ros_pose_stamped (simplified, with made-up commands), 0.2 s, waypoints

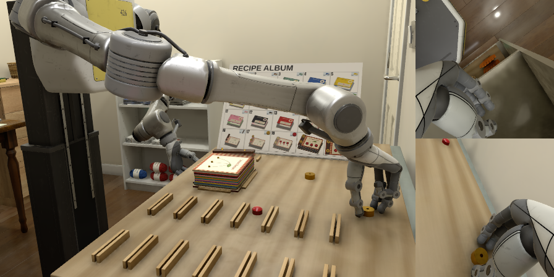R 809 -182 869, 0 0 -100, 70 71 0, 33, tips 15 26 134, 26 76 135, 7 75 135, -11 43 72. L 275 232 752, 94 0 -34, 34 1 94, 14, tips 16 -36 134, 25 -66 136, 6 -66 135, -11 -67 131. Base. Camera 778 -937 1198, -36 90 -25, 93 37 -4
right_pose: {position: {x: 0.8092, y: -0.1817, z: 0.8685}, orientation: {x: 0.380, y: 0.925, z: 0.000, w: 0.001}}
right_gripper: {position: 0.0329}
right_thumb: {thumb_x: 0.0146, thumb_y: 0.0264, thumb_z: 0.1341}
right_index: {index_x: 0.0257, index_y: 0.0756, index_z: 0.1354}
right_middle: {middle_x: 0.0067, middle_y: 0.0754, middle_z: 0.1350}
right_ring: {ring_x: -0.0107, ring_y: 0.0433, ring_z: 0.0716}
left_pose: {position: {x: 0.2750, y: 0.2315, z: 0.7521}, orientation: {x: 0.577, y: 0.581, z: 0.405, w: 0.406}}
left_gripper: {position: 0.0142}
left_thumb: {thumb_x: 0.0160, thumb_y: -0.0355, thumb_z: 0.1344}
left_index: {index_x: 0.0253, index_y: -0.0657, index_z: 0.1357}
left_middle: {middle_x: 0.0060, middle_y: -0.0660, middle_z: 0.1354}
left_ring: {ring_x: -0.0108, ring_y: -0.0666, ring_z: 0.1315}
base: {forward: 0.0000, left: 0.0000, turn_left: 0.000}

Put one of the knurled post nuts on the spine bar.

right_pose: {position: {x: 0.8089, y: -0.1817, z: 0.8692}, orientation: {x: 0.377, y: 0.926, z: -0.003, w: 0.001}}
right_gripper: {position: 0.0318}
right_thumb: {thumb_x: 0.0150, thumb_y: 0.0278, thumb_z: 0.1341}
right_index: {index_x: 0.0256, index_y: 0.0737, index_z: 0.1354}
right_middle: {middle_x: 0.0067, middle_y: 0.0740, middle_z: 0.1347}
right_ring: {ring_x: -0.0107, ring_y: 0.0433, ring_z: 0.0719}
left_pose: {position: {x: 0.2746, y: 0.2316, z: 0.7522}, orientation: {x: 0.575, y: 0.582, z: 0.406, w: 0.406}}
left_gripper: {position: 0.0148}
left_thumb: {thumb_x: 0.0154, thumb_y: -0.0347, thumb_z: 0.1344}
left_middle: {middle_x: 0.0059, middle_y: -0.0650, middle_z: 0.1355}
base: {forward: 0.0006, left: 0.0005, turn_left: 0.000}
